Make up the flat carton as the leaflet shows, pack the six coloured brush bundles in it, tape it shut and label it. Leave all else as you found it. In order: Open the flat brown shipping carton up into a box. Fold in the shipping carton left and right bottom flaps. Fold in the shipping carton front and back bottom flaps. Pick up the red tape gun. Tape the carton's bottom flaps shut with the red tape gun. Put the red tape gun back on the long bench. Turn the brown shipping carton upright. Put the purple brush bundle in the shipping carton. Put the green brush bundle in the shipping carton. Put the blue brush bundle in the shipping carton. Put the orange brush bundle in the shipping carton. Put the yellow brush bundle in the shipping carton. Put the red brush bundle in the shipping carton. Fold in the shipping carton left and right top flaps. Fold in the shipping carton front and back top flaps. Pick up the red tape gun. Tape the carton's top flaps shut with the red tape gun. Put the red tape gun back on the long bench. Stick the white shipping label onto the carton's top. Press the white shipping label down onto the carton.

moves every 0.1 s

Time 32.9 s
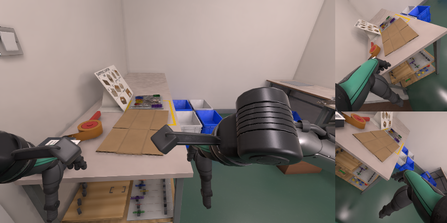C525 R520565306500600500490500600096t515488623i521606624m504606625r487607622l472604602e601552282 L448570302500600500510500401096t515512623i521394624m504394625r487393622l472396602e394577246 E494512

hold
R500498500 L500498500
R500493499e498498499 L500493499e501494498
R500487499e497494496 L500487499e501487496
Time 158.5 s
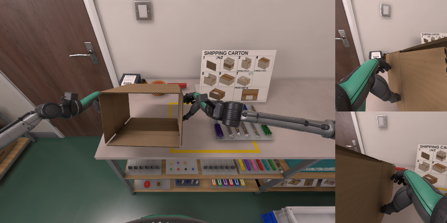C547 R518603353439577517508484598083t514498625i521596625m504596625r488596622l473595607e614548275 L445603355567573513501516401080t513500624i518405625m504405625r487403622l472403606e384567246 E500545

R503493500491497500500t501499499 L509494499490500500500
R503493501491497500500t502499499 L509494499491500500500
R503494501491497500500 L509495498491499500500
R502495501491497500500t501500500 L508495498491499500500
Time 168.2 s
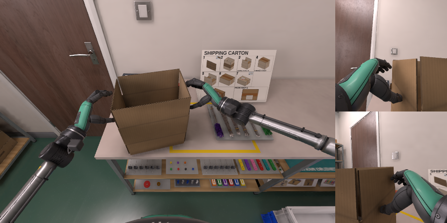C547 R522593362416548526488437577083t516497624i520596625m504596625r488596622l473595607e613563268 L449590344563538568526572436084t517503624i521404625m504404625r487403622l472403606e406590215 E500545

R495498497507496502500 L504499498512502501500
R494499497506495500500i502500500 L505499499510504503500
R493499497506494498500t506501500 L506499500508506505500
R492499498505494496500 L507499501507507507500t505500500
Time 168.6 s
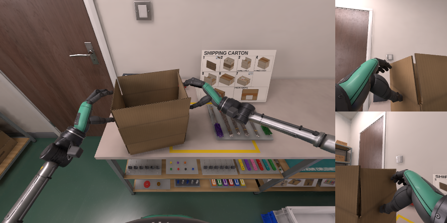C547 R521592362415547523482431570084t518497625i520597625m504596625r488596622l473595607e612561270 L450589343565534568516581443083t517502625i521404625m504404625r487403622l472403606e410594215 E500545

R492499498505494496500i502499500 L507499500506507508500e498500508
R492498497506494496500t503501500 L508499500506507508500t504500499
R493498496506494495500i502498500 L508498499506507507500
R493498496506493495500t501501500 L509499499506507508500
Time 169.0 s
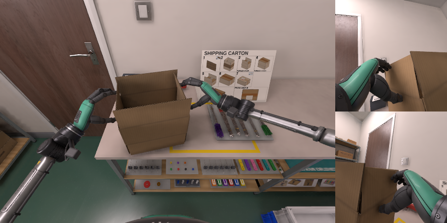C547 R520592361417551520471428563084t519497625i520597625m504596625r488596622l473595607e612559272 L452589343568537563500586449085t518504624i520403625m504404625r487403622l472403606e407592219 E500545

R492499497505493495500t500501500 L509499500506507508500t503498500i502501500
R492499497505494493500t499501500 L509500500504507509500
R492500497505494492500t498502500i503498501 L509500500501506511500t501497501
R492500497505494492500t498502500 L509500500500506512500t500497501i503502501
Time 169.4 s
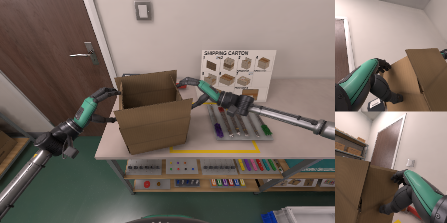C547 R518592360420557518460427556084t518497624i520597625m504596625r488596622l473595607e611556275 L454589342567545559483586453085t518504624i520403625m504404625r487403622l472403606e401589222 E500545

R492500497504494492500t498502500 L509500500500506512500
R493500497504494491500t498502500i503498501 L509500501500506511500t499497501
R494500497504494491500 L509500501500506511500t499497501i503503501
R494501497504494491500 L508502501499506512500t499496501
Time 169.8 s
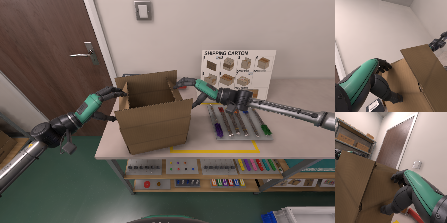C547 R516592359426565515448430549083t515498624i521597625m504596625r488596622l473595607e611551278 L457589342563556553466582454085t517504625i521403625m504404625r487403622l472403606e393582228 E500545

R494501498503495491500 L508502502498506512500t498496501
R494501498502495490500i503497501 L508503502497506511500
R494502498501495490500i502496500 L508503502496506511500t498496500i502503500
R494502498501495490500 L507503502496506511500
